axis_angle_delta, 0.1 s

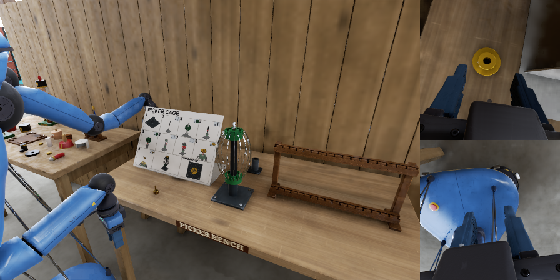R 252 -151 687, 0 0 -100, 9 -100 0, 38. L 709 264 845, 29 -55 -78, -88 -47 0, 60. Base. Camera 149 -827 1309, 56 72 -40, 78 -62 -3

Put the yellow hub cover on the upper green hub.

right position: 0.0 0.0 -0.1
left position: 0.4 -0.5 -0.8; rotation: 0.11 0.87 -0.49 0.1; gripper: 4.7
base: 0.0 0.0 0.0
